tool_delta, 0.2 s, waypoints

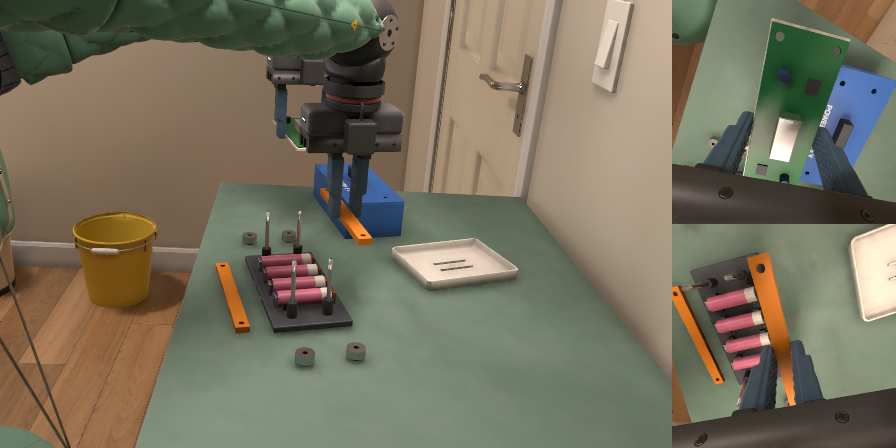R 31 303 808, 0 100 0, 96 0 27, 15. L -32 283 1076, 0 100 0, 96 1 29, 57. Camera 416, 3 38 93, 100 -7 0

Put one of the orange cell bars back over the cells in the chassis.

R499474500500500500494 L500500500500500500497
